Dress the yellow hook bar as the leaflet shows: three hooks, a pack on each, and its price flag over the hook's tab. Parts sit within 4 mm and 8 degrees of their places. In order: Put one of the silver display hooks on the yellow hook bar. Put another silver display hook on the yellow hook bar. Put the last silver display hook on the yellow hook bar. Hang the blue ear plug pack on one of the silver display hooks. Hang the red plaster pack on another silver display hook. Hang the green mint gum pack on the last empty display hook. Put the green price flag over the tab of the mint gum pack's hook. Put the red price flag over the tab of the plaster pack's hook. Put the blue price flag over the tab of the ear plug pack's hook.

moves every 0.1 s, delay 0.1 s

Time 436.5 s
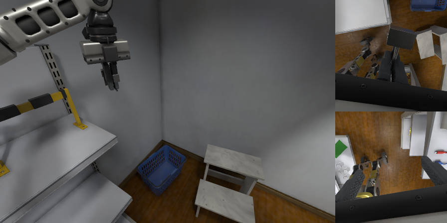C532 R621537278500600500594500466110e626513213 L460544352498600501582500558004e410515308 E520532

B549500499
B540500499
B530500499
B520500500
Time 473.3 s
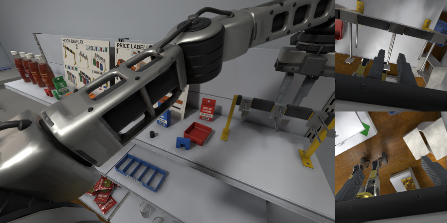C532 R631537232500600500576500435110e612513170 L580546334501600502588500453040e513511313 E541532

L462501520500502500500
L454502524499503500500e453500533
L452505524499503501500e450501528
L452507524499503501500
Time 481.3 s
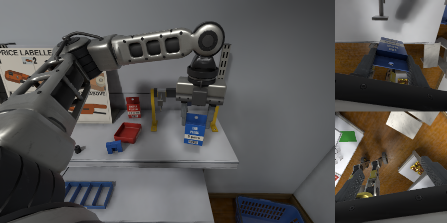C532 R631537232500600500576500435110e612513170 L521563331500600500598500478055e450519338 E540532

hold
hold
L512499504500497500500
L524499510500493500500
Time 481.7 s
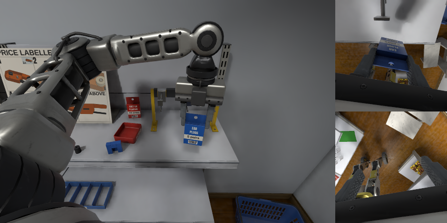C532 R631537232500600500576500435110e612513170 L521563331500600500598500478055e450519338 E541532

L536499516500490500500
L541499519500488500500
L536503518501490500500
L526509515501493500500
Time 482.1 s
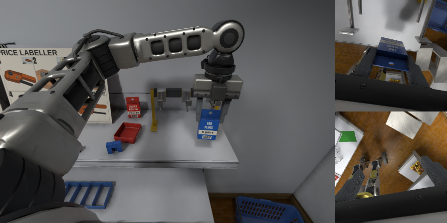C532 R631537232500600500576500435110e612513170 L534562337500600500600500492055e463518338 E541532

L513517515501496499500
L504522516
L500518518e499505501
L499509518500500500500
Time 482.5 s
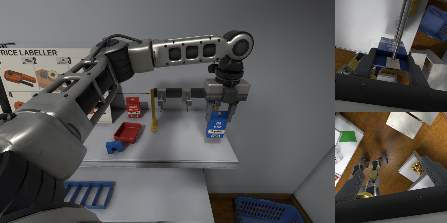C532 R631537232500600500576500435110e612513170 L541569344500600501600500499055e470521338 E541532

L500502512
hold
L500500500
hold
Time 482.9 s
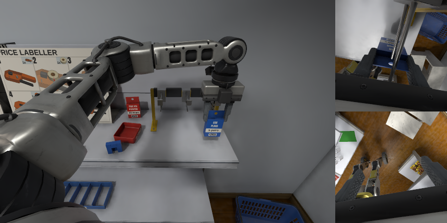C532 R631536232500600500576500435110e612513170 L541571349500600501600500499055e470521338 E541532

hold
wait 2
L499499500
hold
hold
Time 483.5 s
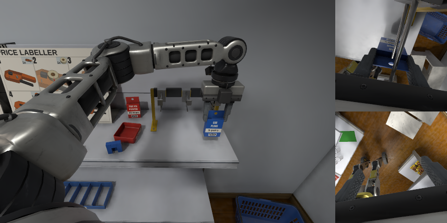C532 R631537232500600500576500435110e612513170 L541571349500600501600500499055e470521338 E541532

hold
L500500501
L500499503
L500499505
L500500505
L500500505
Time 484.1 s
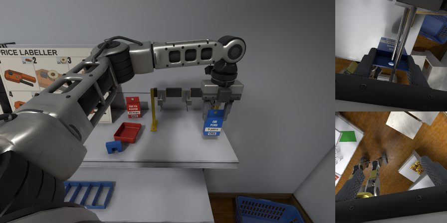C532 R631537232500600500576500435110e612513170 L541570350500600501600500499055e470521338 E541532

L500499506
L500499506
L499499505
L499500505
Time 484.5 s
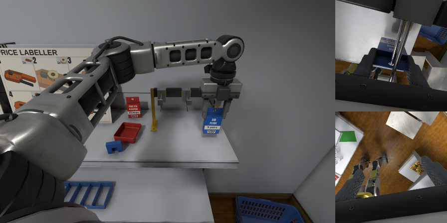C532 R631537232500600500576500435110e612513170 L541570352500600501600500499055e470521338 E541532

L500500506
L500500506
L501500505
L501500505
